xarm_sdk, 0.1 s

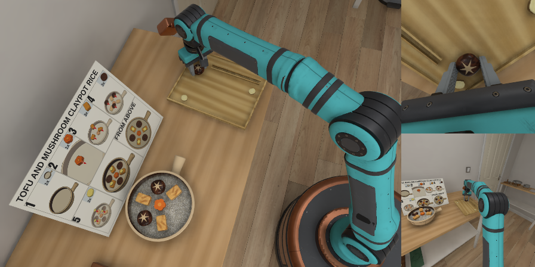R 765 -414 19, 0 0 -100, 66 75 0, 42. Camera 528 192 898, 17 -37 -91, -97 -25 -8
arm.set_servo_cartesian([764.9, -414.3, 19.2, -180.0, 0.0, 138.8])
arm.set_gripper_position(327)

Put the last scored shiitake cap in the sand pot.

arm.set_servo_cartesian([765.0, -414.2, 21.6, -180.0, 0.1, 138.8])
arm.set_gripper_position(304)
